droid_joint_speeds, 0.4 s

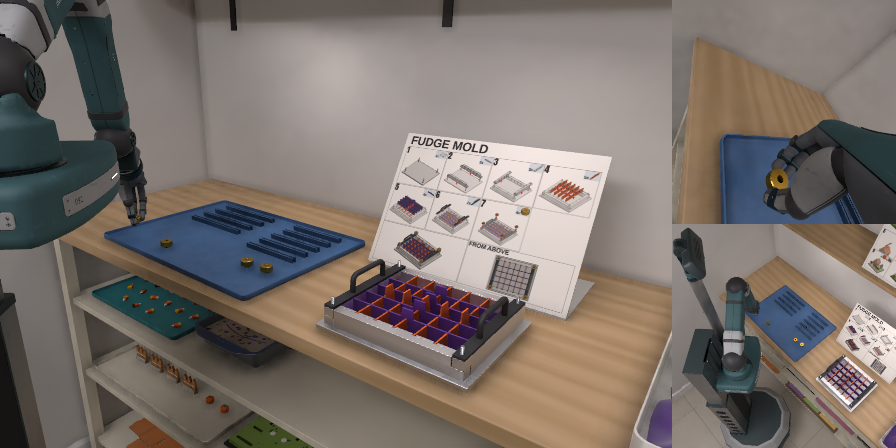R joints -90 51 113 -21 0, 41 535 911, 0 0 -100, -1 100 0, 20, tips 15 30 124, 24 66 125, 6 65 125. Torso joints 780. Base. Camera 437 -696 1309, 6 94 -33, 100 -7 0

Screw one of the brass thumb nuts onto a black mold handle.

[0.42, -0.14, 0.33, -0.18, 0.00, 0.95, 0.001, 0.005, -0.002, 0.000, 0.000, 0.000, 0.000, -0.002, -0.003, 0.000, 0.000, 0.000, 0.000]
